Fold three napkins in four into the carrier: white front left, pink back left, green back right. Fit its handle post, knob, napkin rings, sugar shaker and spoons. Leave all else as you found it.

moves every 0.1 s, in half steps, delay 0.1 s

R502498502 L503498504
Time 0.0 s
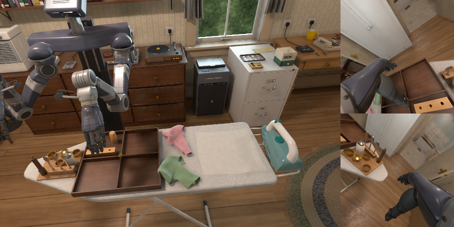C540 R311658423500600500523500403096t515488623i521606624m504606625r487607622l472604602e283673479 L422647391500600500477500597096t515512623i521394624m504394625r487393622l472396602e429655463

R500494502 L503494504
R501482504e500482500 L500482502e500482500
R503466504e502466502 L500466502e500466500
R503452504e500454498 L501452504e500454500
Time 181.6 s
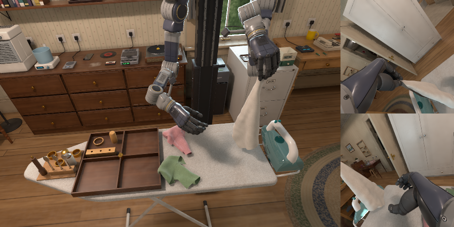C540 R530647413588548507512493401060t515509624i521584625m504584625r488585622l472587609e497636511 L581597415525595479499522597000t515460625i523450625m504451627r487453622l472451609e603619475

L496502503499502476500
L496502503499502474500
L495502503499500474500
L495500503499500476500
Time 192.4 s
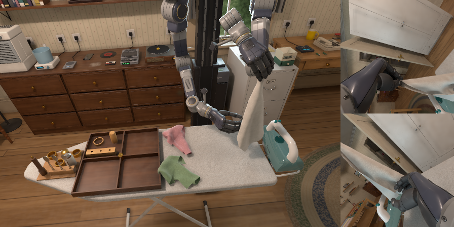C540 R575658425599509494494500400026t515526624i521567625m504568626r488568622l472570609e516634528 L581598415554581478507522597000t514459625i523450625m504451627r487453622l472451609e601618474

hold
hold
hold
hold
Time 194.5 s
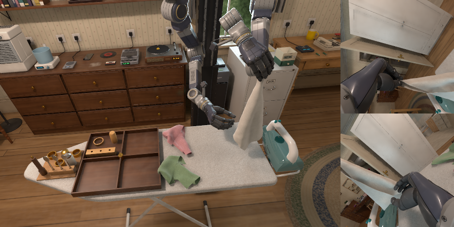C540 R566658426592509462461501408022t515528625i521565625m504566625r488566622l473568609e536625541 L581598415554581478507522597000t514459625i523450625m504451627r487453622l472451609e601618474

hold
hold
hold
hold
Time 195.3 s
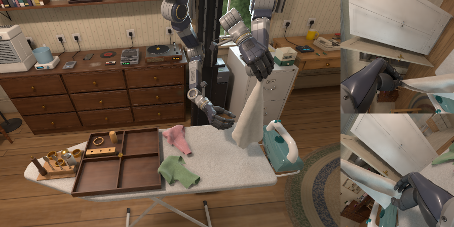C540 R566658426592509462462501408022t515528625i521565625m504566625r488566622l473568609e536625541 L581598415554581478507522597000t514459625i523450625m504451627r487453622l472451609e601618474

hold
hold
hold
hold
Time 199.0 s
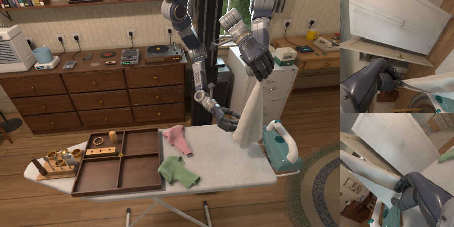C540 R575658423592509462462500408022t515528625i521565625m504566625r488566622l473568609e538625538 L581598415554581478507522597000t514459625i523450625m504451627r487453622l472451609e601618474

hold
hold
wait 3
Rt500506499i500496500m500495500r500494500l500495500
hold
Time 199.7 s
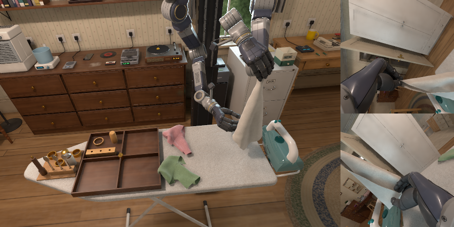C540 R575658423592509462462500408022t515529625i521565625m504566625r488566622l473568609e538625538 L581598415554581478507522597000t514459625i523450625m504451627r487453622l472451609e601618474

Rt500506500r500494499l500495500
Ri500496500m500495500r500494499l500495500
Rt500503500i500496500m500495500r500494500l500495500
Rt500504500i500496500m500495500l500495500
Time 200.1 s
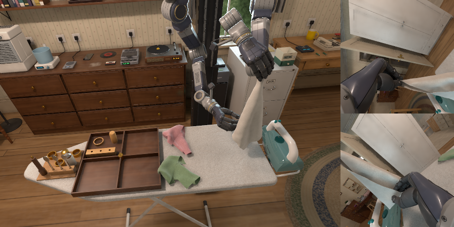C540 R575658423592509462462500408010t515535624i521560625m504559625r488558621l472561609e538625538 L581598415554581478507522597000t514459625i523450625m504451627r487453622l472451609e601618474

Rt500505500i500496500m500495500r500495500l500495500
Ri500496500m500495500r500494500l500495500
Rt500504500i500496500m500495500l500495500
Rt500505500i500495500m500495500r500495500l500495500
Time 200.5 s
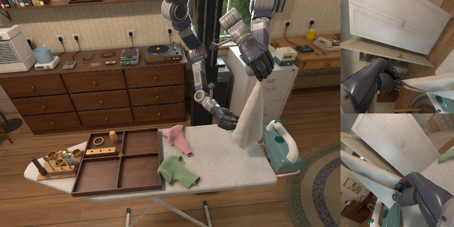C540 R575658423592509462462500408000t515540625i521555625m504553625r487551622l472554609e538625538 L581598415554581478507522597000t514459625i523450625m504451627r487453622l472451609e601618474

Rt500505500i500495500m500495500l500495500
Rt500506500i500494500m500495500
Rt500507499i500493498
Rt501510497i499494498m501497498
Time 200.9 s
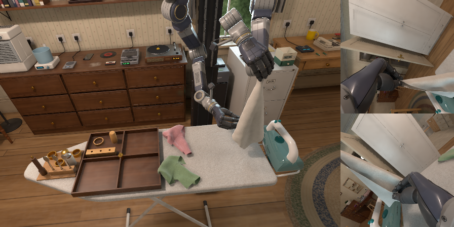C540 R575658423592509462462500408000t515540626i522553626m504549627r488547622l472549609e538625538 L581598415554581478507522597000t514459625i523450625m504451627r487453622l472451609e601618474

Rt502519494i498490496m501494497
Rt502526491i498488495m501493496
hold
Ri499488495
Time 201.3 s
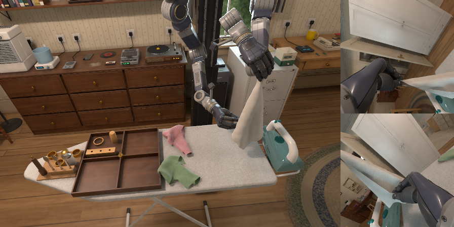C540 R575658423592509462462500408000t514541626i521550625m504549626r488547622l472549609e538625538 L581598415554581478507522597000t514459625i523450625m504451627r487453622l472451609e601618474

hold
hold
hold
hold
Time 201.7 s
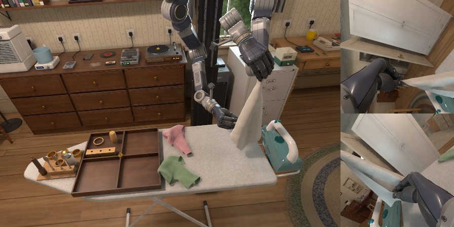C540 R575658423592509462462500408000t514542626i521552626m504549626r488547622l472549609e538625538 L581598415554581478507522597000t514459625i523450625m504451627r487453622l472451609e601618474

hold
hold
hold
hold
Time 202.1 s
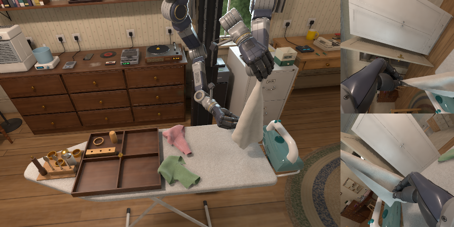C540 R575658423592509462462500408000t514542626i521552626m504549626r488547622l472549609e538625538 L581598415554581478507522597000t514459625i523450625m504451627r487453622l472451609e601618474

hold
hold
hold
hold
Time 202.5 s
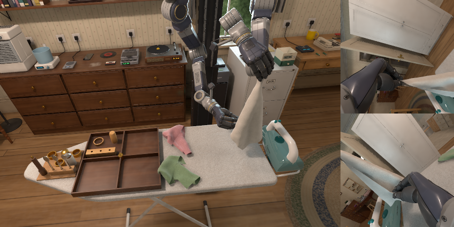C540 R575658423592509462462500408000t514542626i521552626m504549626r488547622l472549609e538625538 L581598415554581478507522597000t514459625i523450625m504451627r487453622l472451609e601618474

hold
hold
hold
hold
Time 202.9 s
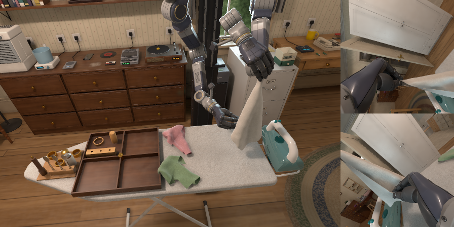C540 R575658423592509462462500408000t514542626i521552626m504549626r488547622l472549609e538625538 L581598415554581478507522597000t514459625i523450625m504451627r487453622l472451609e601618474

hold
hold
hold
hold
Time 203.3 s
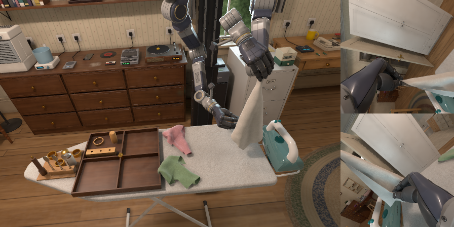C540 R575658423592509462462500408000t514542626i521552626m504549626r488547622l472549609e538625538 L581598415554581478507522597000t514459625i523450625m504451627r487453622l472451609e601618474

hold
hold
hold
hold
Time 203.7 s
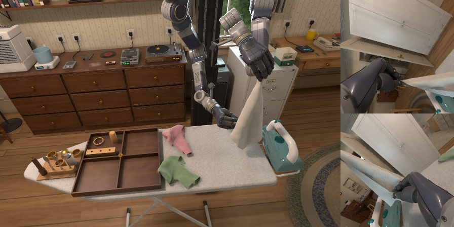C540 R575658423592509462462500408000t514542626i521552626m504549626r488547622l472549609e538625538 L581598415554581478507522597000t514459625i523450625m504451627r487453622l472451609e601618474

hold
hold
hold
R495496505498498502500 L502498500500500502500
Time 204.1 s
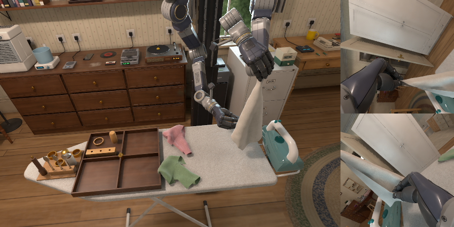C540 R575658423592509462462500408000t514542626i521552626m504549626r488547622l472549609e538625538 L581598415554581478507522597000t514459625i523450625m504451627r487453622l472451609e601618474

R487490509497494507500 L505496497499498506500
R480484512496490511500 L507494493496498511500
R476478515495488515500 L509494492494498513500
R474476513495486517500 L511496492496498513500
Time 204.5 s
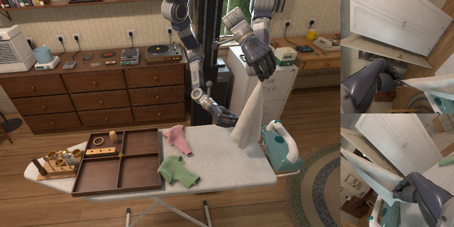C540 R572656425593514466467496406000t514542626i521552626m504549626r488547622l472549609e534626539 L582597413550584477504524597000t515459625i523450625m504451627r487453622l472451609e602618474

R474476511495486515500 L513496493496498513500
R473478507495486515500 L513498495495498515500
R474478503495486515500 L516498497495498515500
R475476499493488518500 L514498499496498513500
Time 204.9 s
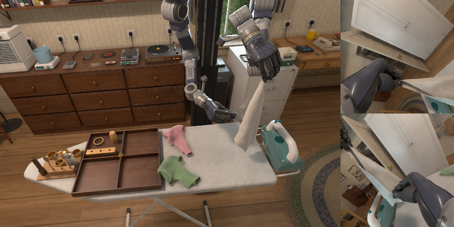C540 R566652427594525475478489403000t514543626i521552626m504549626r488547622l472549609e528628541 L584597411541588475500527596000t515460625i523450625m504451627r487453622l472451609e603619475

R475476497493488518500 L513498504496498513500
R475476495495486515500 L516500507497498515500
R474476493495486515500 L518502507497498515500
R474476491495486515500 L520504506494498513500
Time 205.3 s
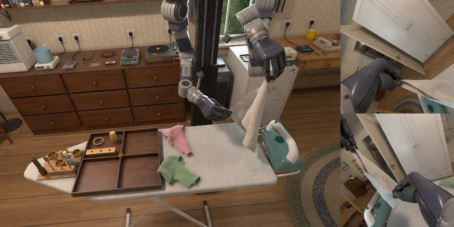C540 R560647426592535483489482402000t514543626i521552626m504549626r488547622l472549609e523631537 L587597412531591474496529596000t515460625i523450625m504451627r487453622l472451609e605621477

R474476491495486515500 L522506508494498513500
R475474489493486518500 L520508510497498515500
R477474488493486518500 L521508512497498515500
R477474488495488515500 L518508511497498515500
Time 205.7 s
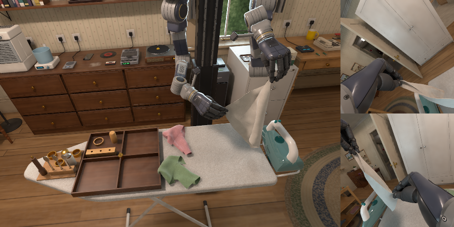C540 R554642423588546491502477403000t514543625i521552626m504549626r488547622l472549609e516634531 L591599413522593471491532594000t515460625i523450625m504451627r487453622l472451609e607624481

R479476488495488515500 L518508511496498513500
R480476483493486518500 L517508513496498513500
R484474481495486515500 L515510515495498515500
R485476476495486515500 L516512519495498515500
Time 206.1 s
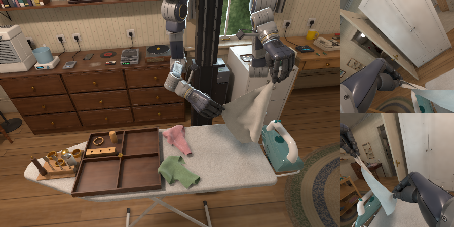C540 R549637420582557497515474405000t514543625i521552626m504549626r488547622l472549609e508636522 L595601415512594468486533593000t515460625i523450625m504451627r487453622l472451609e609627487

R487476474495488515500 L516512521496498513500
R488476472493488518500 L513512522496498513500
R492478471493486518500 L511512522497498515500
R496478470495486515500 L509512523497498515500
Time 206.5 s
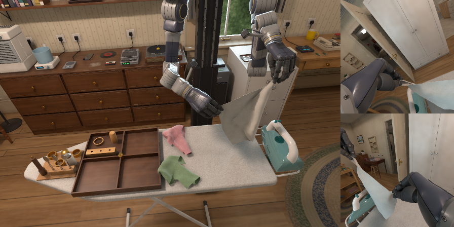C540 R546633413574567503528473408000t514543625i521552626m504549626r488547622l472549609e498636509 L597604419502594465481534592000t515460625i523451625m504451627r487453622l472451609e610631495

R500480469495488515500 L506514521496498513500
R504480471493488516500 L502514520496498513500
R507480472493488516500 L500514520497498515500
R509480472495486517500 L498514523495498515500
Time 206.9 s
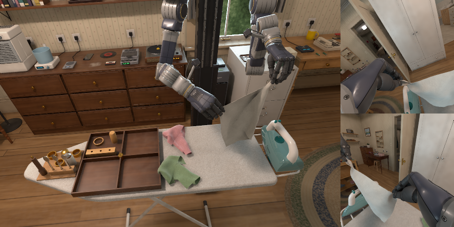C540 R546629406565575507540473413000t514544625i521552626m504550627r488547622l472549609e489632496 L598607423493593463476535591000t515460625i523451625m504451627r487453622l472451609e611634504

R511482471495486517500 L498514523495498515500
R510482469493488516500e476466442 L500514520497498515500
R510484469493488516500 L500514518497498515500
R510484469495488515500 L498516519496498513500
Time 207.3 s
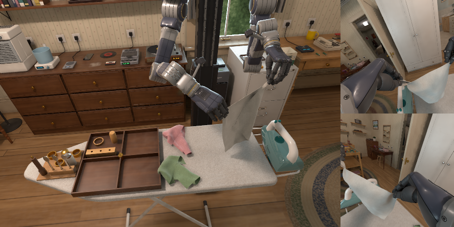C540 R548625399554583509552475418000t514544625i521552626m504550627r488547622l472549609e484625482 L597610427483590460471534589000t515460625i523451625m504451627r487453622l472451609e611636515

R513486471495488515500 L498516519496498513500
R513486471493488516500 L500514518495498515500
R513486471493486518500 L499514516495498515500
R515486473495486517500 L497514515497498515500
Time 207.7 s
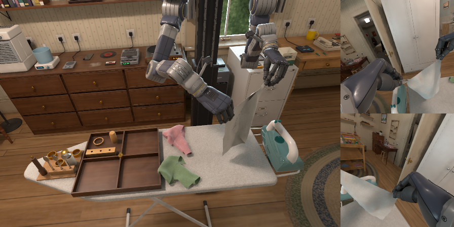C540 R550623392543590511563479425000t513544625i521552626m504550627r488547622l472549609e482617470 L596614430474586456466534588000t515460625i523450625m504451627r487453622l472451609e611636527

R517488474495488515500 L494514513496498513500
R519490474493488516500 L492514512496498513500
R522490475493488516500 L490514512497498515500
R524490477493488518500 L490514510497498515500
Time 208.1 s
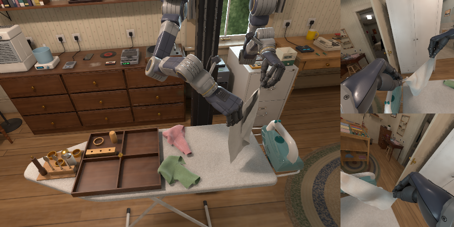C540 R554621386530595511573485433000t513544625i521552626m504550627r488547622l472549609e484609460 L594617432465582454461532586000t515460625i523450625m504451627r487453622l472451609e611635537

R524490477493488516500 L490514510496498513500
R521492482494490513500 L491512508496498511500
R514496487496492509500 L493508507498500509500
R507496493 L497504505
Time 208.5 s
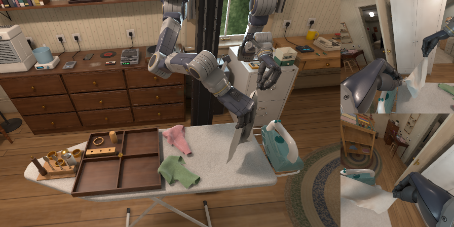C540 R559619382519598510579491440000t514544625i521552626m504550627r488547622l472549609e489601453 L591619433458576451457531585000t515460625i523450626m504451627r487453622l472451609e611633545

R500498498 L499502504
hold
hold
hold
